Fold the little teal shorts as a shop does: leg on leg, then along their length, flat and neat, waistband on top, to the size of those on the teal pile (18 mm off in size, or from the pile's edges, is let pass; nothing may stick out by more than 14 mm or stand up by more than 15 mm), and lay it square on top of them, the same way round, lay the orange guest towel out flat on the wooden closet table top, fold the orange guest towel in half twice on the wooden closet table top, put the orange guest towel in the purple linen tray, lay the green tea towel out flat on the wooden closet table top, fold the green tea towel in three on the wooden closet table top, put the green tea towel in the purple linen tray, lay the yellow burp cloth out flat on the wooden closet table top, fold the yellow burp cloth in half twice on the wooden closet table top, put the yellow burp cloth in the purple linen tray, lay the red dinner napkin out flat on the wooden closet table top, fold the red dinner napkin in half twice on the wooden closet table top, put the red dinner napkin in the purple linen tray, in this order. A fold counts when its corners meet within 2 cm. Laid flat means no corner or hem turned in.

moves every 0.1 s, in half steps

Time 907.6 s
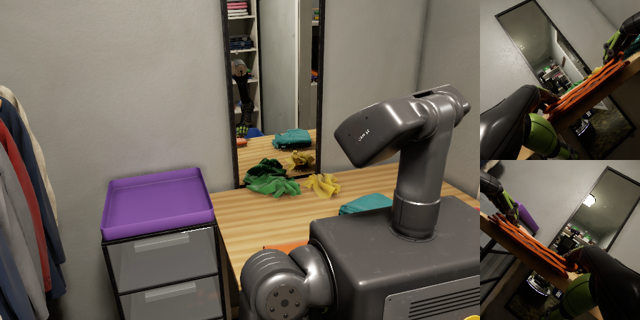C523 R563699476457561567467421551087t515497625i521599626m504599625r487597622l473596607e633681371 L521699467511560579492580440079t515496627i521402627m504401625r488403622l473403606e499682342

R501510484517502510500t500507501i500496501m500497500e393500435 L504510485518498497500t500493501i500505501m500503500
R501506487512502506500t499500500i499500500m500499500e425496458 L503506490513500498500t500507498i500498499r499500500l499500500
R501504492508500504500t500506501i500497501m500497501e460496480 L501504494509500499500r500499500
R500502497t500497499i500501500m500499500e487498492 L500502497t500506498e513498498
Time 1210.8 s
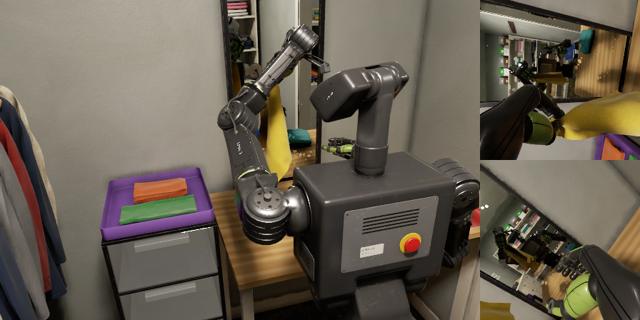C523 R573621548416500555555500584045t515517624i521577625m504577625r488578621l473580609e641673464 L524565548439576522472506404000t510447619i520449625m503441628r488453622l472451610e495575484

hold
hold
hold
hold
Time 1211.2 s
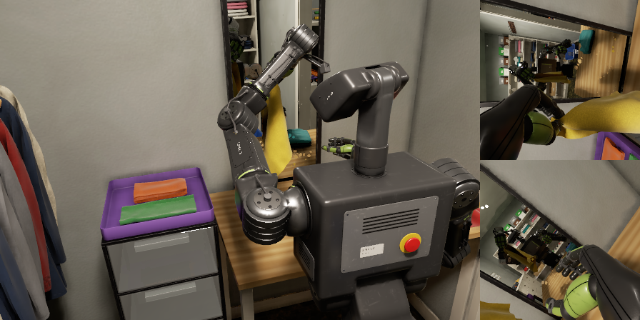C523 R573621548416500555555500584045t515517624i521577625m504577625r488578621l473580609e641673464 L524565548439576522472506404000t510447619i520449625m503441628r488453622l472451610e495575484

hold
hold
hold
hold
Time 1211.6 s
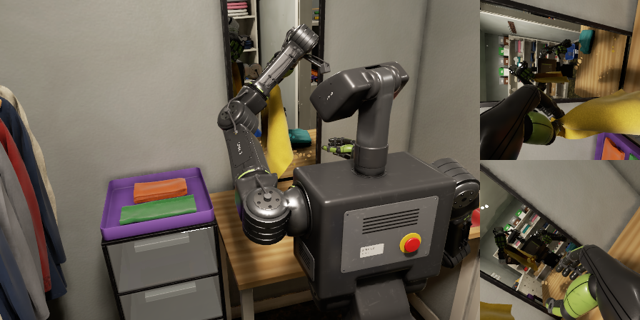C523 R573621548416500555555500584045t515517624i521577625m504577625r488578621l473580609e641673464 L524565548439576522472506404000t510447619i520449625m503441628r488453622l472451610e495575484

hold
hold
hold
hold
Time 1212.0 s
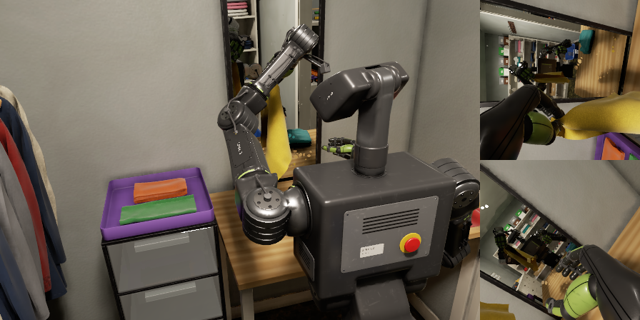C523 R573621548416500555555500584045t515517624i521577625m504577625r488578621l473580609e641673464 L524565548439576522472506404000t510447619i520449625m503441628r488453622l472451610e495575484

hold
hold
hold
hold
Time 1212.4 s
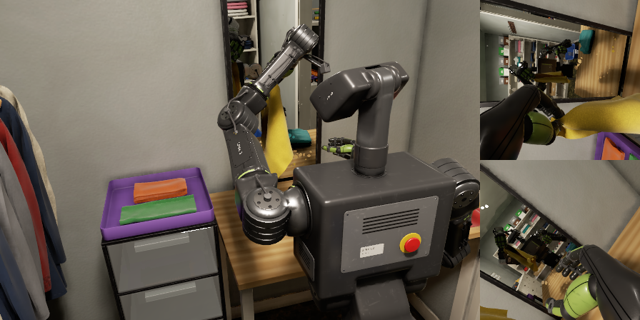C523 R573621548416500555555500584045t515517624i521577625m504577625r488578621l473580609e641673464 L524565548439576522472506404000t510447619i520449625m503441628r488453622l472451610e495575484

hold
hold
hold
hold
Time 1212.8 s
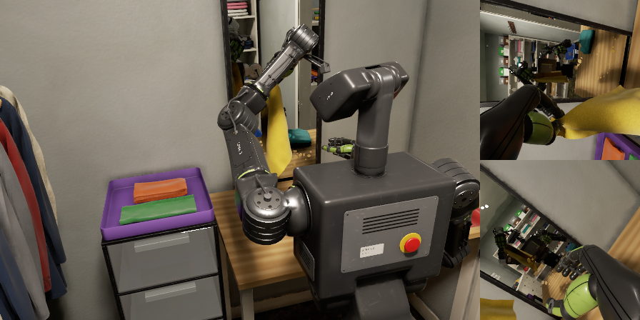C523 R573621548416500555555500584045t515517624i521577625m504577625r488578621l473580609e641673464 L524565548439576522472506404000t510447619i520449625m503441628r488453622l472451610e495575484

hold
hold
hold
hold
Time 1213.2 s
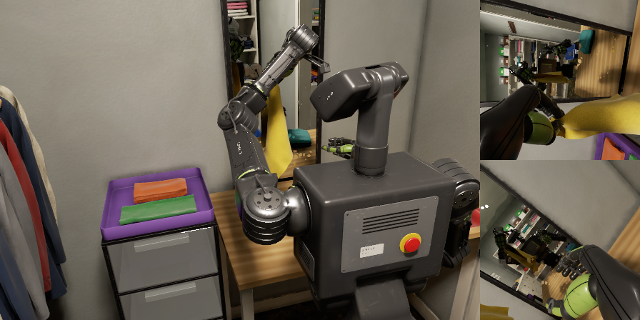C523 R573621548416500555555500584045t515517624i521577625m504577625r488578621l473580609e641673464 L524565548439576522472506404000t510447619i520449625m503441628r488453622l472451610e495575484

hold
hold
hold
hold
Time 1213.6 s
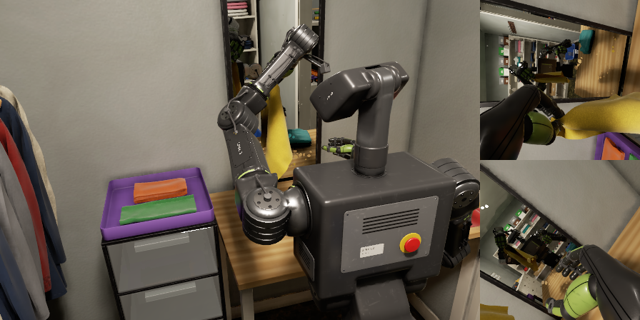C523 R573621548416500555555500584045t515517624i521577625m504577625r488578621l473580609e641673464 L524565548439576522472506404000t510447619i520449625m503441628r488453622l472451610e495575484

hold
hold
hold
hold
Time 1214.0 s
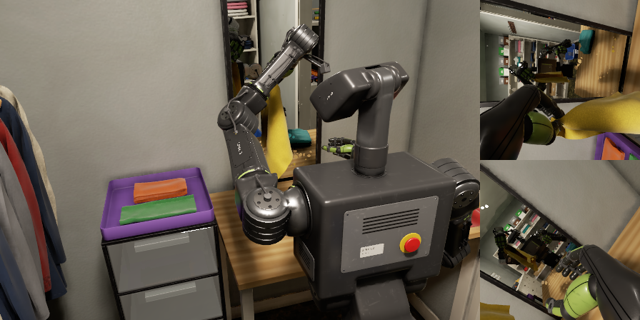C523 R573621548416500555555500584045t515517624i521577625m504577625r488578621l473580609e641673464 L524565548439576522472506404000t510447619i520449625m503441628r488453622l472451610e495575484

hold
hold
hold
hold
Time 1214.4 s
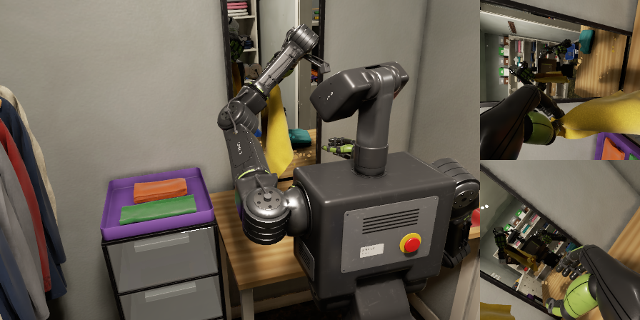C523 R573621548416500555555500584045t515517624i521577625m504577625r488578621l473580609e641673464 L524565548439576522472506404000t510447619i520449625m503441628r488453622l472451610e495575484

hold
hold
hold
hold
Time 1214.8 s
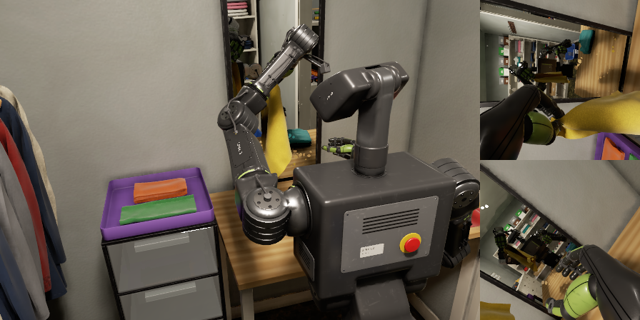C523 R573621548416500555555500584045t515517624i521577625m504577625r488578621l473580609e641673464 L524565548439576522472506404000t510447619i520449625m503441628r488453622l472451610e495575484

hold
hold
hold
hold
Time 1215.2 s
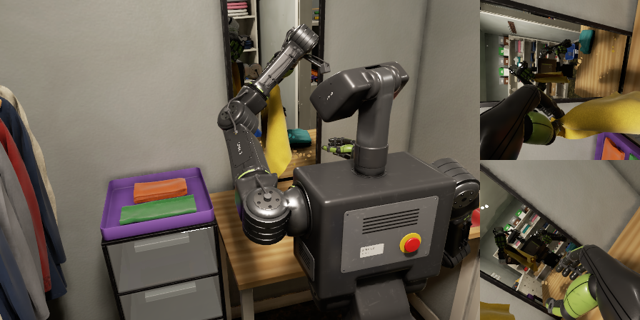C523 R573621548416500555555500584045t515517624i521577625m504577625r488578621l473580609e641673464 L524565548439576522472506404000t510447619i520449625m503441628r488453622l472451610e495575484

hold
hold
hold
hold
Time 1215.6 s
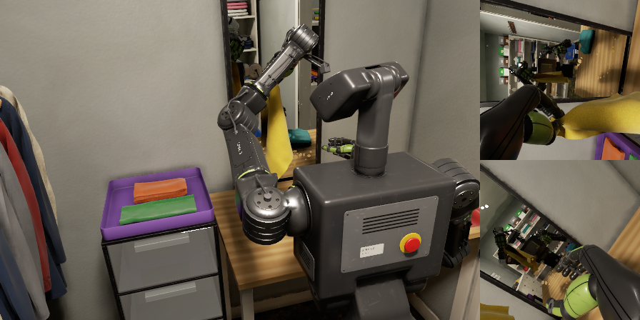C523 R573621548416500555555500584045t515517624i521577625m504577625r488578621l473580609e641673464 L524565548439576522472506404000t510447619i520449625m503441628r488453622l472451610e495575484

hold
hold
hold
R499496498500498500500
R497492502499494498500 L498498497500504500500
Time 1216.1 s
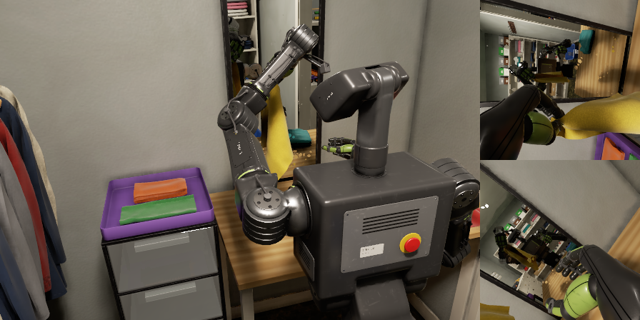C523 R573620548415500553553500585045t515517624i521577625m504577625r488578621l473580609e643672465 L524565548439576523471506404000t510447619i520449625m503441628r488453622l472451610e495575484

R496488508499488496500 L498498497500510500500e483498497
R495484514500482493500 L496498495500516500500e471494491
R494482519500476490500 L495498494500520500500e465494489
R493480520499474488500 L495498494500524500500e463496487
